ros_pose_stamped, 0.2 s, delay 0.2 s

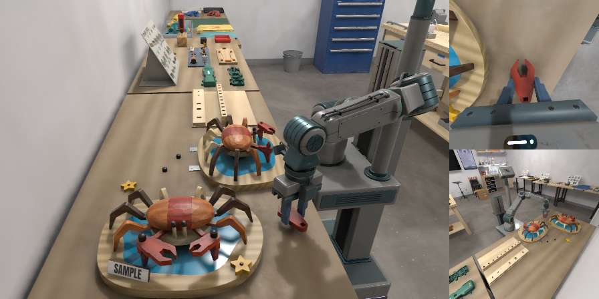R 338 445 36, 0 0 -100, -93 -36 0, 38. Base. Camera 594 1050 593, -12 -86 -50, -99 14 0
pose: {position: {x: 0.3383, y: 0.4446, z: 0.0359}, orientation: {x: 0.826, y: -0.564, z: 0.001, w: 0.000}}
gripper: {position: 0.0382}
base: {forward: 0.0000, left: 0.0000, turn_left: 0.000}

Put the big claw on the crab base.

pose: {position: {x: 0.3351, y: 0.4211, z: 0.0850}, orientation: {x: 0.802, y: -0.597, z: 0.001, w: 0.000}}
gripper: {position: 0.0283}
